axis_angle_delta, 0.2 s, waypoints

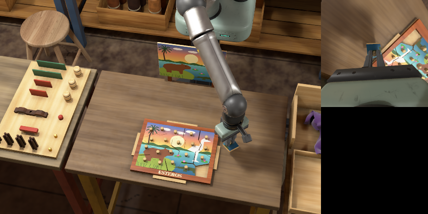R 640 206 68, -1 0 -100, 70 -71 0, 11. Base. Camera 1502 222 1480, -55 -17 -81, -22 97 -5

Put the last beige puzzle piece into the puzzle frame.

position: 2.2 -1.8 0.0; rotation: 0.00 0.00 -1.00 9.0; gripper: 0.8
base: 0.0 0.0 0.0
